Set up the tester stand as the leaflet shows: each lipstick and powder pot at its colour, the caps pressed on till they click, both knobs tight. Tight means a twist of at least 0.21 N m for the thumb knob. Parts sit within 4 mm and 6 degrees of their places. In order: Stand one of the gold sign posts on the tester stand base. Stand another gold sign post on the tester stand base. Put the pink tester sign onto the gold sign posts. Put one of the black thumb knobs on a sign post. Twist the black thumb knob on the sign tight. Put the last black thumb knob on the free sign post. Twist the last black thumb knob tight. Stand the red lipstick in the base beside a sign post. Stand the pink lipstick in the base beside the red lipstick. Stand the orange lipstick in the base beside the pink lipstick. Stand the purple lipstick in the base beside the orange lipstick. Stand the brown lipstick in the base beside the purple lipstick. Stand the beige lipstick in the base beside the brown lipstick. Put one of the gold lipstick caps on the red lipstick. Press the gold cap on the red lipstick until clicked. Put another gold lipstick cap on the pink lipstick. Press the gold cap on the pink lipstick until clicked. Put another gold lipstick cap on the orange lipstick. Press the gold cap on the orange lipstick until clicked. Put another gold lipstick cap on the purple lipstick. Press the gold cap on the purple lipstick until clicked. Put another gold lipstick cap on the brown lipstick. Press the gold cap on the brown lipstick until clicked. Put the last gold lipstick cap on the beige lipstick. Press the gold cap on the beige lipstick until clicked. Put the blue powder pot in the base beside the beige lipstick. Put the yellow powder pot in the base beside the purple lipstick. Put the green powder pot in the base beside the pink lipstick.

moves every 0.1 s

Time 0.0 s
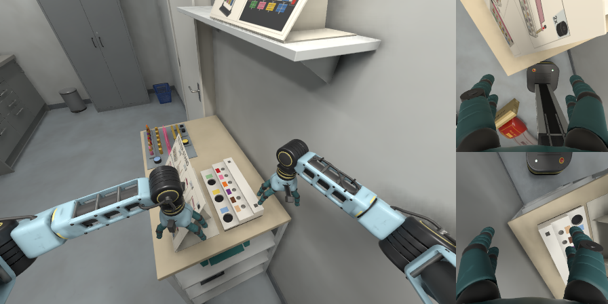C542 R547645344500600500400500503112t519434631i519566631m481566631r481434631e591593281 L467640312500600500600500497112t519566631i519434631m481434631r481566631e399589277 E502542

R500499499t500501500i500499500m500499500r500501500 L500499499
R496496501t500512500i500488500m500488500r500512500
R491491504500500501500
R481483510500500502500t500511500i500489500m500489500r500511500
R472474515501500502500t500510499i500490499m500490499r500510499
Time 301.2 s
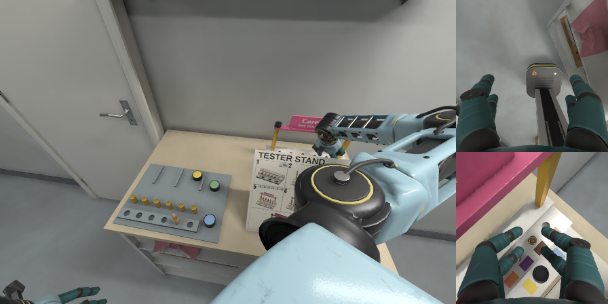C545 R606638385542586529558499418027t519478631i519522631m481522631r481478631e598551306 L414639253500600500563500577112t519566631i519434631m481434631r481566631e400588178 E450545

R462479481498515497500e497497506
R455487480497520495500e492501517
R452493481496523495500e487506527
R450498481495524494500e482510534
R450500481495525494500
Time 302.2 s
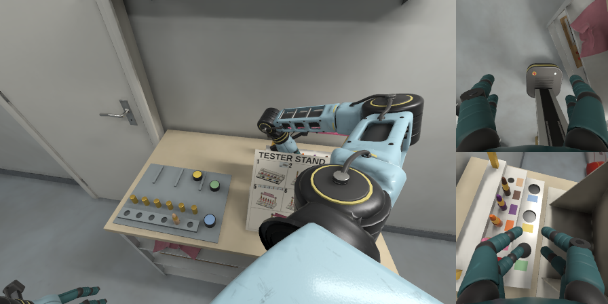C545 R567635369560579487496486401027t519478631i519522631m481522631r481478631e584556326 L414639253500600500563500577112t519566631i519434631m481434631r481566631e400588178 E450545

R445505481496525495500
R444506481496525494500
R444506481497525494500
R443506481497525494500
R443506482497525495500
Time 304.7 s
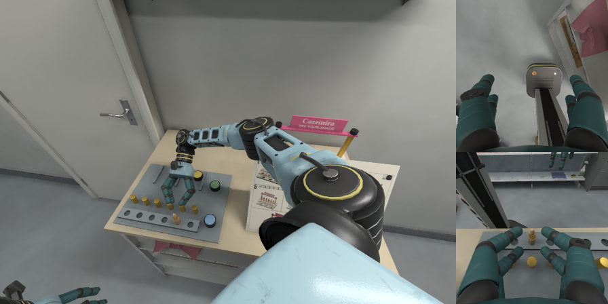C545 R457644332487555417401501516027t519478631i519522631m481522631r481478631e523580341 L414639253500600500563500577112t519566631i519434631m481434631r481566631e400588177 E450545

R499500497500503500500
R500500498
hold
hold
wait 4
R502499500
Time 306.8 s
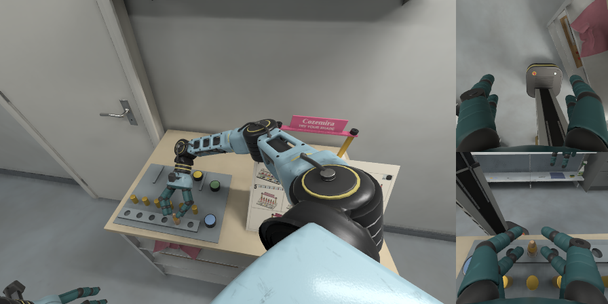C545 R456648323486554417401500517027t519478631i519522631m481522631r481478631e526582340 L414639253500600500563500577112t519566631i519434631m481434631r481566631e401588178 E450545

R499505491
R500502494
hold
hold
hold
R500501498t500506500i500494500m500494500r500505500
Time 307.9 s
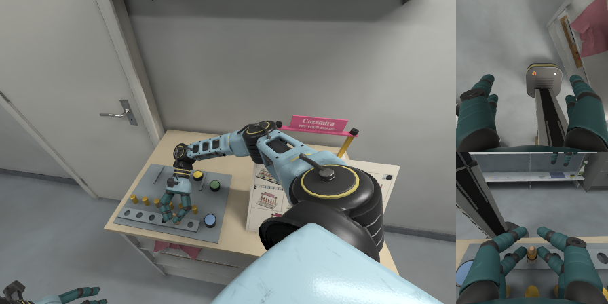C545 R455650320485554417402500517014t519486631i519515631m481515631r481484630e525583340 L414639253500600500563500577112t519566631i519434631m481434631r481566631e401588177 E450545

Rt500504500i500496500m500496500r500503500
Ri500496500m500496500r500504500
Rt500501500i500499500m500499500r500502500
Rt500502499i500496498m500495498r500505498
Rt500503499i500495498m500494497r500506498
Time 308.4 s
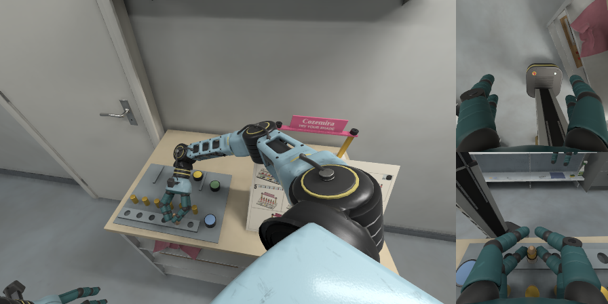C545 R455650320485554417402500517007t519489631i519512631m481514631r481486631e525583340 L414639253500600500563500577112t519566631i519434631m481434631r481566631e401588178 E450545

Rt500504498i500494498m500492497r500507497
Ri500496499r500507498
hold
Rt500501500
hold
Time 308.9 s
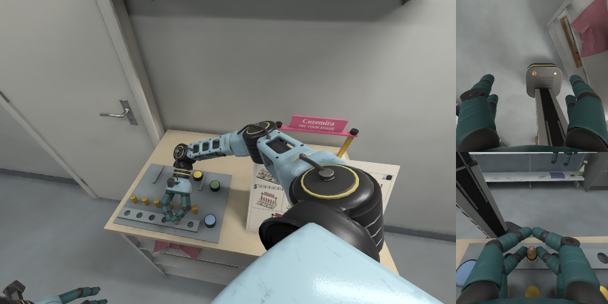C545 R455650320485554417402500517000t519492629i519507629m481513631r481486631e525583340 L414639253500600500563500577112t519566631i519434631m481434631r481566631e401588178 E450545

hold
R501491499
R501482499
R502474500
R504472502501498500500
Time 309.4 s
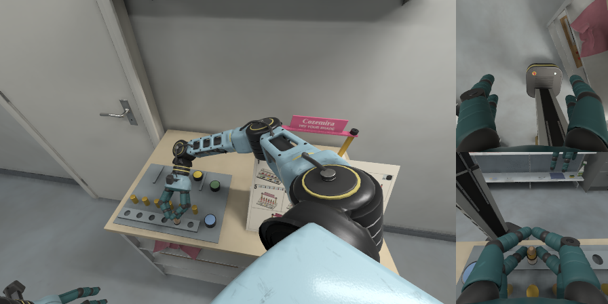C545 R455645320485555418402500517000t519492630i519507629m481513631r481486631e527581341 L414639253500600500563500577112t519566631i519434631m481434631r481566631e401588177 E450545

R513474510501495500500
R523477518502491500500
R536480529503486500500e506483506
R545483536505481500500
R552486541506479500500
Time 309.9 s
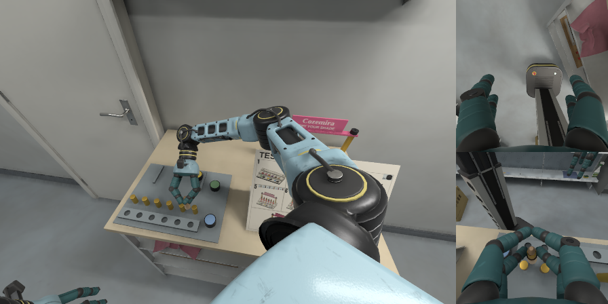C545 R467636330498559419400499501000t519492630i519507629m481513631r481486631e532574344 L414639253500600500563500577112t519566631i519434631m481434631r481566631e400588177 E450545

R555489541506478500500
R558492540506478500500
R559495538506478501500
R562499535506478502500
R563501532506479503500
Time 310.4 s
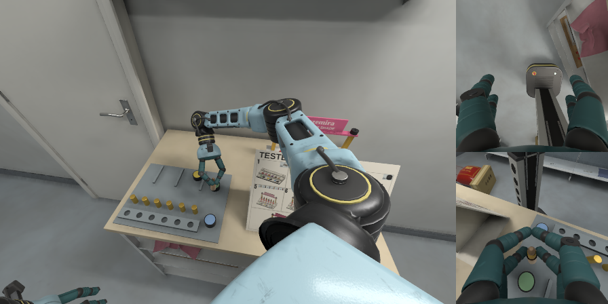C545 R491634347520566427404497472000t519492630i519507629m481512631r481486631e537569345 L414639253500600500563500577112t519566631i519434631m481434631r481566631e400588177 E450545

R565505529506480503500
R566507526505481503500
R567510523505481504500
R568511521505481505500
R568511519505481505500
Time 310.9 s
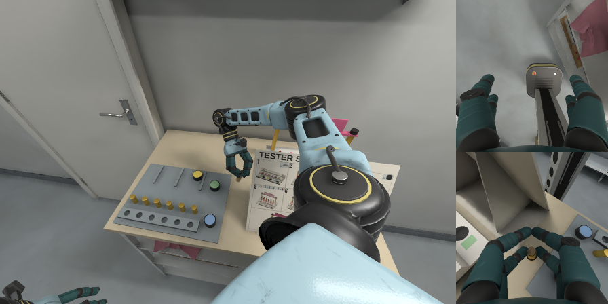C545 R518638358532572439415494448000t519492630i519507629m481512631r481486631e550566344 L414639253500600500563500577112t519566631i519434631m481434631r481566631e400588177 E450545

R569510517504482504500
R569509516504482503500
R570507514503482502500
R570504513502481500500
R571500511501481499500
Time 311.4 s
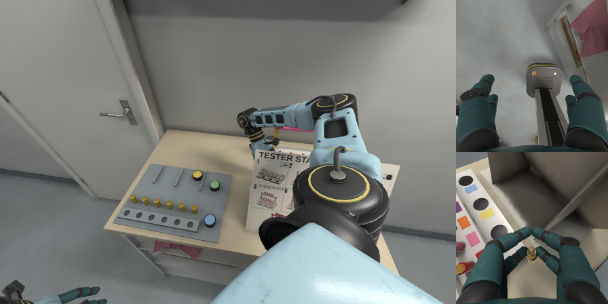C545 R546641365543576451431493428000t519492630i519507629m481512631r481486631e564563339 L414639253500600500563500577112t519566631i519434631m481434631r481566631e400588177 E450545

R571497509500480497500
R571494507500480496500
R571492506499480494500
R571489504499480492500
R571487503498479491500
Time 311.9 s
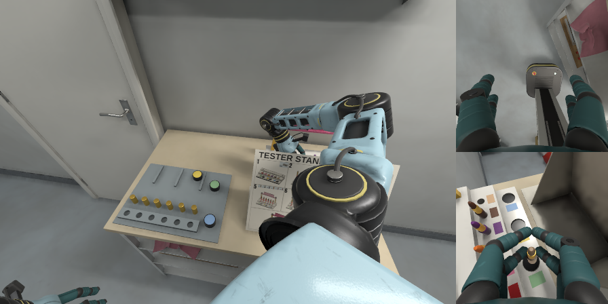C545 R575639369559572465453496412000t519492630i519507629m481512631r481486631e576559333 L414639253500600500563500577112t519566631i519434631m481434631r481566631e400588177 E450545

R570486503498479490500
R570486504498478490500
R569487506499478489500e522490479
R567490509499477489500e520492480
R564494513500477489500e515493483
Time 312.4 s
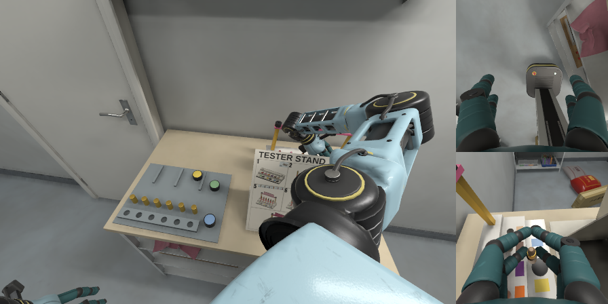C545 R604634372576562484481498402000t519492630i519507629m481512631r481486631e585555324 L414639253500600500563500577112t519566631i519434631m481434631r481566631e400588178 E450545

R558500519500477491500
R550505523500478492500
R537508524501481494500
R524509521502485496500
R513507514502490498500
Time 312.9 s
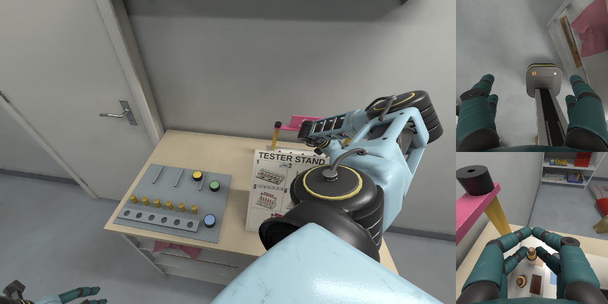C545 R621637382583555505506500400000t519492630i519507629m481512631r481486631e586554323 L414639253500600500563500577112t519566631i519434631m481434631r481566631e400588177 E450545

R506504508501494499500
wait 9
R500499498
hold
hold
hold
R501499498500500502500
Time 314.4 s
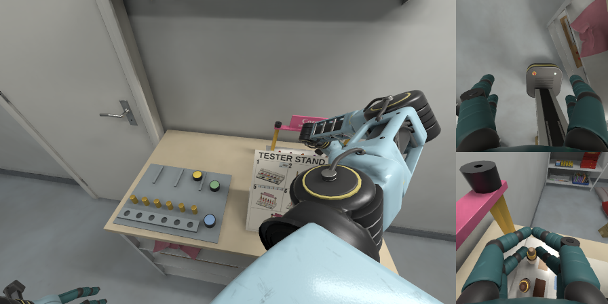C545 R622637384583555508510500400000t519492630i519507629m481512631r481486631e586555324 L414639253500600500563500577112t519566631i519434631m481434631r481566631e400588178 E450545

R502500499499500505500
R503501499498500507500
R503501499498500507500
R502502499498500505500
R501502498
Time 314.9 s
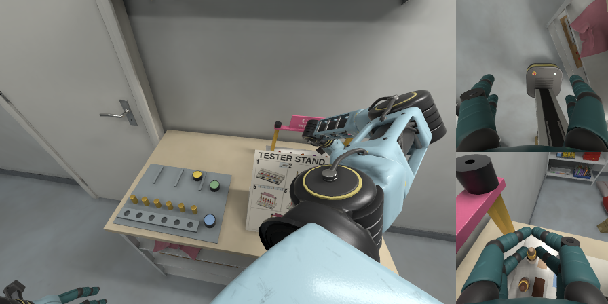C545 R622638384579561507510498401000t519492630i519507629m481512631r481486631e587554323 L414639253500600500563500577112t519566631i519434631m481434631r481566631e400588178 E450545

R501503498
R500505498
R500506499
R500507499
hold
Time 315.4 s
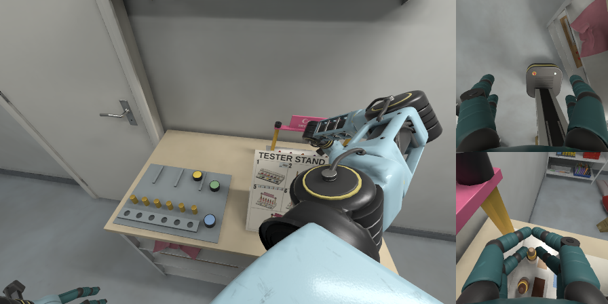C545 R623641384579562506510498401000t519492630i519507629m481511630r481488631e586555324 L414639253500600500563500577112t519566631i519434631m481434631r481566631e400588178 E450545

hold
Rt500501500i500498499r500503499
Rt500497502i500504502m500504502r500496502
R500499498t499500500i500499500m500499500r500501500
Rt500498501i500503502m500503502r500498502
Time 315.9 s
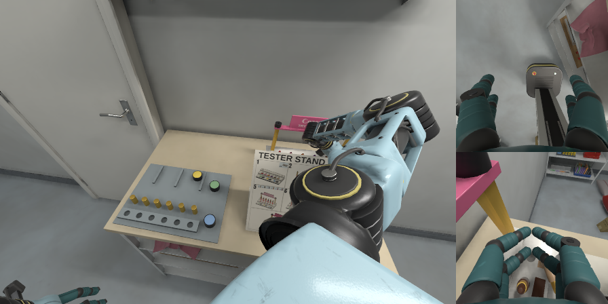C545 R623641384579562507510498401001t519491631i519508630m481508630r481491630e586555324 L414639253500600500563500577112t519566631i519434631m481434631r481566631e400588178 E450545

Rr500499501
Rt500498501
hold
hold
R500504499
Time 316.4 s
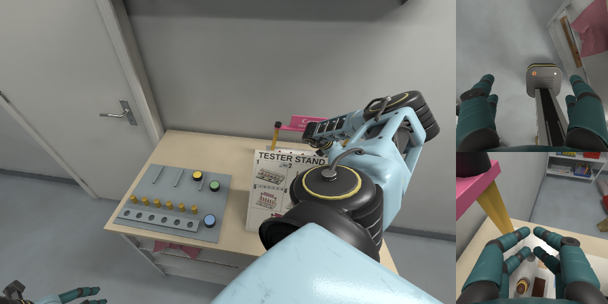C545 R623641383579562506510498401004t519490631i519510631m481510631r481490631e586555324 L414639253500600500563500577112t519566631i519434631m481434631r481566631e400588178 E450545

R500508499
R500510499
R500509499
hold
R500502498
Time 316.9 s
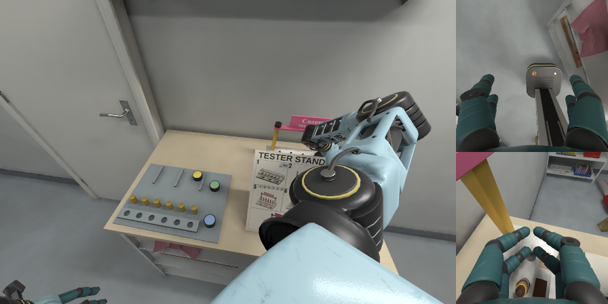C545 R623645384579561506510498401004t519490631i519510631m481510631r481490631e584556326 L414639253500600500563500577112t519566631i519434631m481434631r481566631e400588177 E450545

hold
hold
hold
hold
Rt500488500i500512500m500512500r500488500
hold
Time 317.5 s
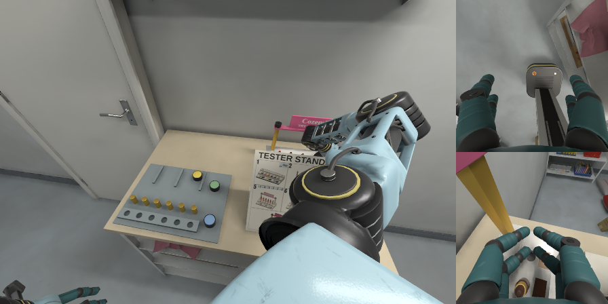C545 R623645383579562506510498401004t519490631i519510631m481510631r481490631e584556326 L414639253500600500563500577112t519566631i519434631m481434631r481566631e400588178 E450545

Rm500511500
hold
hold
hold
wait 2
R494495498
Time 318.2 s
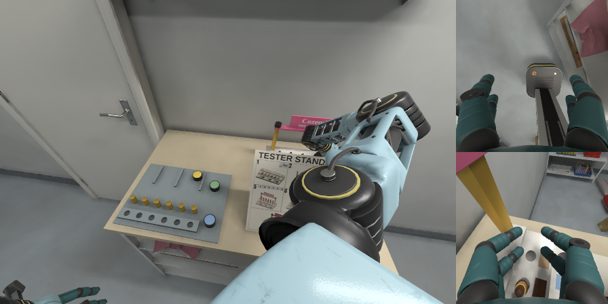C545 R623645383579562506510498401028t519478631i519522631m481522631r481478631e584556326 L414639253500600500563500577112t519566631i519434631m481434631r481566631e400588178 E450545

R489490497
R490486494500500501500
R497484490500501501500
R511481481501504503500e517489480
R524478473501507504500e521486472
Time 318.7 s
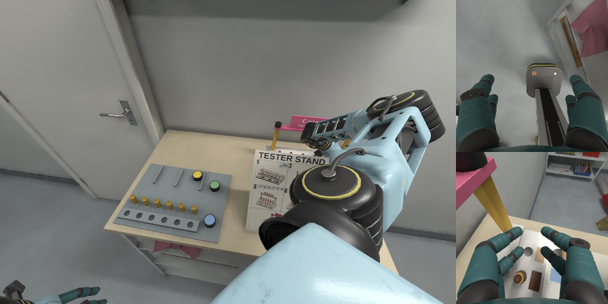C545 R620641382578562506510498400028t519478631i519522631m481522631r481478631e588553322 L414639253500600500563500577112t519566631i519434631m481434631r481566631e400588177 E450545

R538475467501510506500e523483466
R547474465501512507500e521483465
R554473468501515507500e517488468
R558474472502517508500
R559475477502519509500
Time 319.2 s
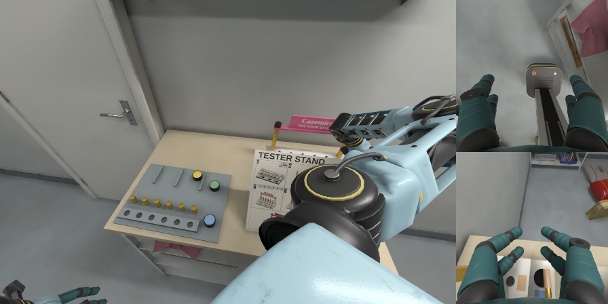C545 R639630368571570494491500400028t519478631i519522631m481522631r481478631e596548309 L414639253500600500563500577112t519566631i519434631m481434631r481566631e400588178 E450545

R558476480502520510500
R554477483502520511500
R548478485503519510500
R538481491503515509500
R528485495503511506500
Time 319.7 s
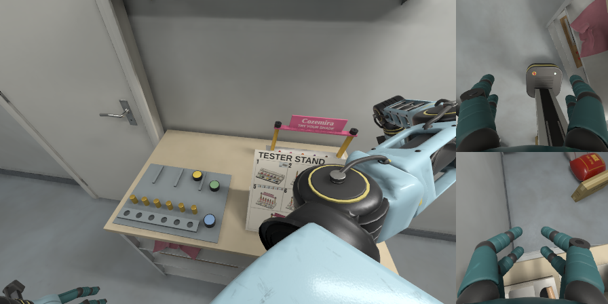C545 R660621361556580478464499407028t519478631i519522631m481522631r481478631e595551310 L413639253500600500563500577112t519566631i519434631m481434631r481566631e400588178 E450545

R516491499502506503500
R508495500501503501500
R503497500
R501498499
hold
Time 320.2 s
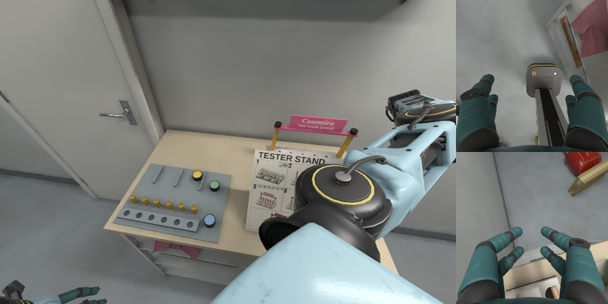C545 R665619362552582476459499409028t519478631i519522631m481522631r481478631e593554314 L413639253500600500563500577112t519566631i519434631m481434631r481566631e400588178 E450545

hold
B497499500
B490494500
B478487500
B467480500
B457474501
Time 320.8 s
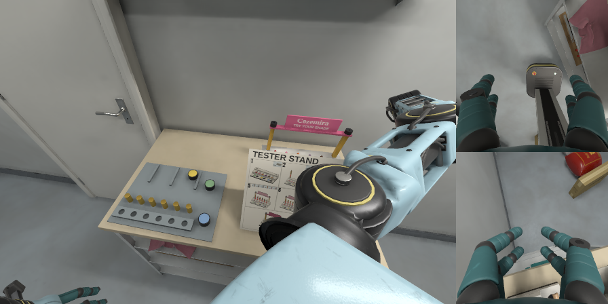C545 R666618361553582476459500409028t519478631i519522631m481522631r481478631e596554313 L415640253501600500564500577112t519566631i519434631m481434631r481566631e402588177 E450545

B450470501
B445467501
B443466500
B444466501
B447469501
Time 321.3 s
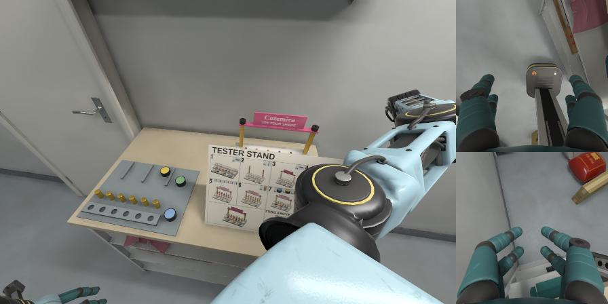C545 R664619362552582476459500409028t519478631i519522631m481522631r481478631e593554314 L413639253500600500563500577112t519566631i519434631m481434631r481566631e399588178 E450545

B453473501
B462478500
B472483500
B484490500
hold
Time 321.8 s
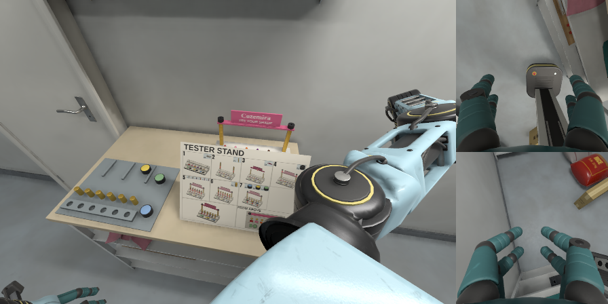C545 R664620362552582477459500409028t519478631i519522631m481522631r481478631e592554314 L413639253500600500563500577112t519566631i519434631m481434631r481566631e398588178 E450545

hold
hold
hold
hold
hold
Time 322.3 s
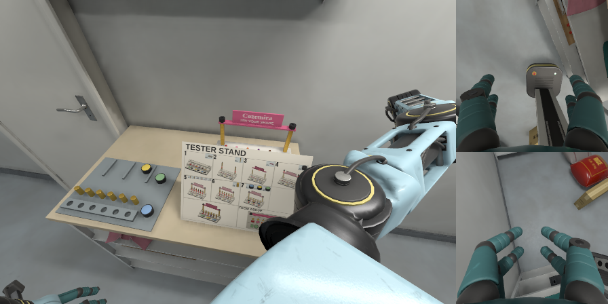C545 R665619362552582476459500409028t519478631i519522631m481522631r481478631e594554314 L414639253500600500563500577112t519566631i519434631m481434631r481566631e400588178 E450545

hold
hold
hold
R494489498499498500500
R489479498497495500500
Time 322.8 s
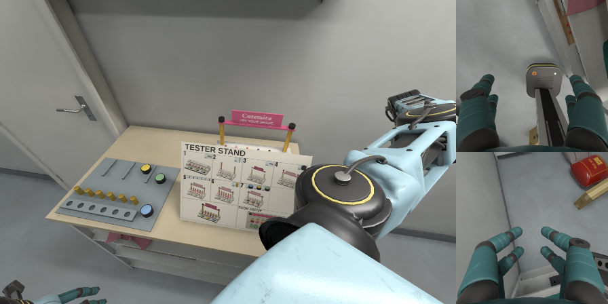C545 R664619362552582476460499408028t519478631i519522631m481522631r481478631e594554313 L414639253500600500563500577112t519566631i519434631m481434631r481566631e400588178 E450545

R481462498495491500500
R474449498493488501500
R469438498491486501500
R466434499490485501500e501465479
R465433499490485500500e498467481
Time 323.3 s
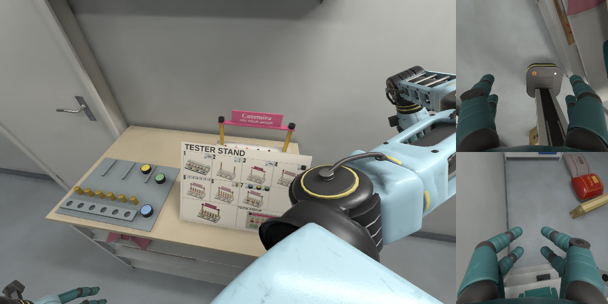C545 R654599362556580477475490404028t519478631i519522631m481522631r481478631e596539304 L413639253500600500563500577112t519566631i519434631m481434631r481566631e400588178 E450545

R463435501490485501500e496471484
R458438503490485502500e493472489
R452443506491485503500e492476495
R445451511492487503500e490480501
R440461515493488504500e490486509
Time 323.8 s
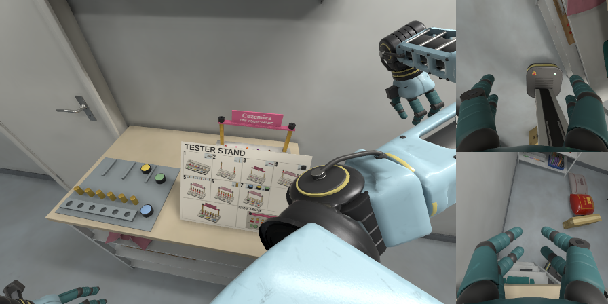C545 R636574364559578480496478403028t519478631i519522631m481522631r481478631e594528299 L414639253500600500563500577112t519566631i519434631m481434631r481566631e400588178 E450545

R436471519494490505500e488489516
R434481523496492506500e483486521
R432491525497493507500e477483525
R431498527499495507500e473482528
R431505528500496507500e472487530
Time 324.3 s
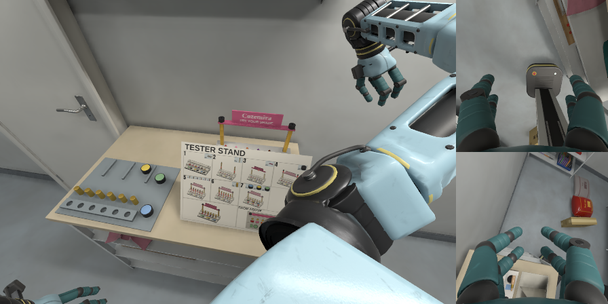C545 R609566374556581483510473404028t519478631i519522631m481522631r481478631e586521307 L414639253500600500563500577112t519566631i519434631m481434631r481566631e400588178 E450545

R432510528500497508500e471490532
R433515528500498508500e472497533
R434519527501499509500e471500533
R434524525501500510500e473507533
R435528522501502510500
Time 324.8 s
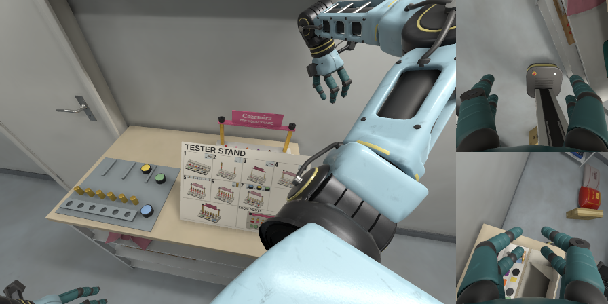C545 R582572386548586484515474405028t519478631i519522631m481522631r481478631e575519320 L414639253500600500563500577112t519566631i519434631m481434631r481566631e400588178 E450545

R438535518500503511500
R443541513500505512500
R452549505500507513500
R461555497499509514500
R471561488500510515500
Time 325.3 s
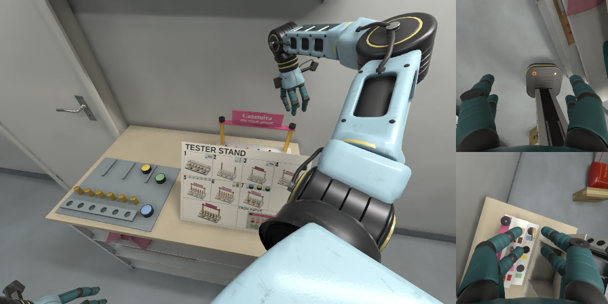C545 R559590391533592481512475404028t519478631i519522631m481522631r481478631e569528330 L414639253500600500563500577112t519566631i519434631m481434631r481566631e400588177 E450545

R478565482500511516500
R483568478501511516500
R486569476502511517500
R489569475504510517500
R491568474505510517500
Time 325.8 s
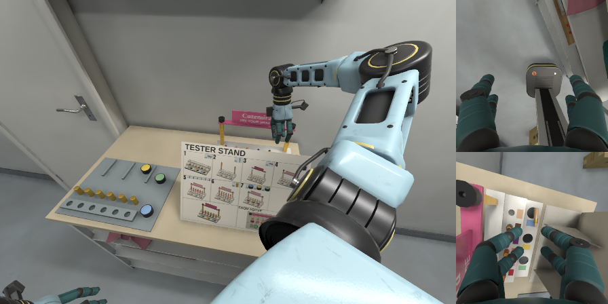C545 R551618383509597479503478402028t519478631i519522631m481522631r481478631e575536329 L414639253500600500563500577112t519566631i519434631m481434631r481566631e400588177 E450545

R494566473506509517500
R496562474506508516500
R498551478505507514500
R499539483505505511500
R500524489503504507500
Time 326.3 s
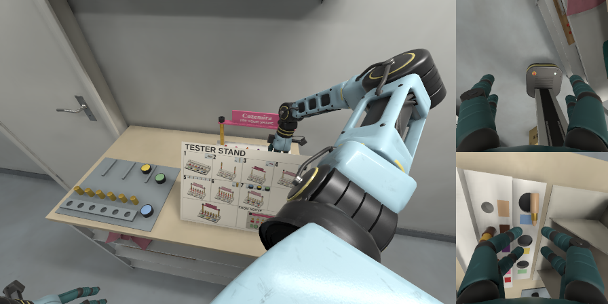C545 R549642374486598486496485401028t519478631i519522631m481522631r481478631e579539328 L414639253500600500563500577112t519566631i519434631m481434631r481566631e400588178 E450545

R500513493
hold
hold
hold
hold
R502499497501500500500
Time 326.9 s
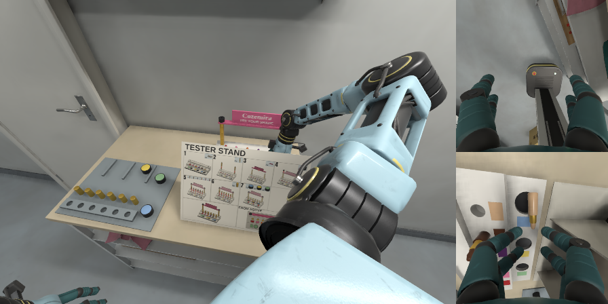C545 R548646373483598487495486401028t519478631i519522631m481522631r481478631e579540328 L414639253500600500563500577112t519566631i519434631m481434631r481566631e400588178 E450545

R504501495501500501500
R502511494
R498522493
R496528494
R495526495
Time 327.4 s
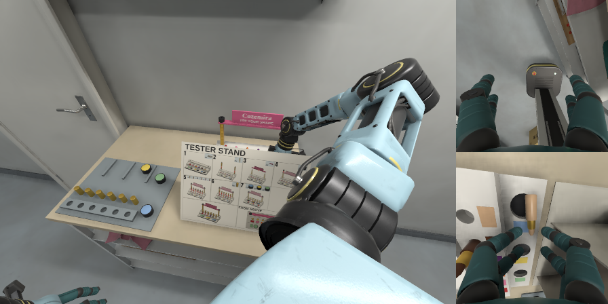C545 R548651371482598488495486401028t519478631i519522631m481522631r481478631e579543329 L414639253500600500563500577112t519566631i519434631m481434631r481566631e400588178 E450545

R496521496
R497515496
R499509497
hold
R500501499
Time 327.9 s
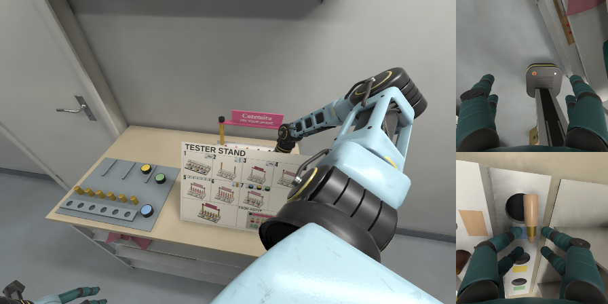C545 R547658370482598488495487401028t519478631i519522631m481522631r481478631e578547330 L414639253500600500563500577112t519566631i519434631m481434631r481566631e400588178 E450545

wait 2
R501500499t500506500i500494500m500494500r500506500
Rt500504500i500498500m500497500r500502500
R501501499t500505499i500493498m500493498r500507498
R501500499t500504499i500492498m500493498r500507498
Rt500504499m500493498r500507498
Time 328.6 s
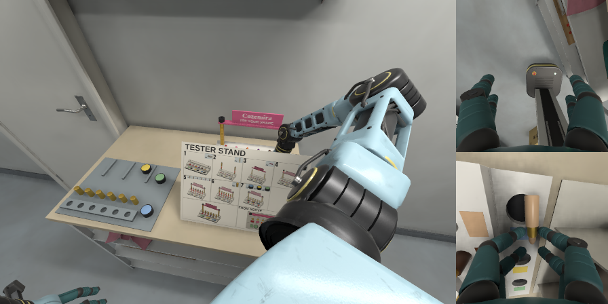C545 R548658370482598488495487401016t519483630i519516630m481516630r481484630e578547330 L414639253500600500563500577112t519566631i519434631m481434631r481566631e400588178 E450545

hold
Rt500503499i500497499m500497499r500503499
Rm500497500r500503500
Ri500497499
hold
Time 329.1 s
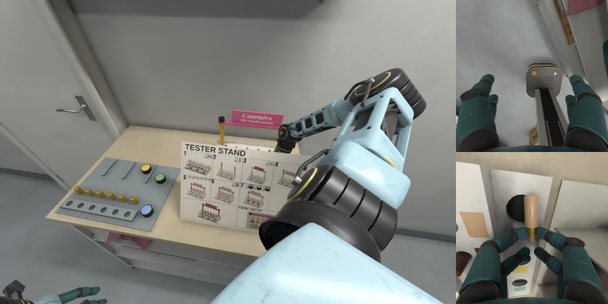C545 R548658370482598488495487401011t519486630i519513630m481510629r481490629e578547330 L414639253500600500563500577112t519566631i519434631m481434631r481566631e400588178 E450545

Ri500496499
Rt500503500
hold
Ri500496499m500499500r500501500
R500498499t500503499i500495499
R500497499r500502500
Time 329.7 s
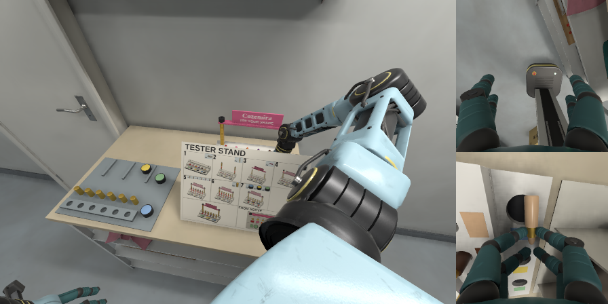C545 R548658370482598488495487401010t519486631i519513630m481509629r481491629e578547330 L414639253500600500563500577112t519566631i519434631m481434631r481566631e400588178 E450545

R500494498t500504499m500499500
R500491498i500494498
R500488498
R500486499
R500487499
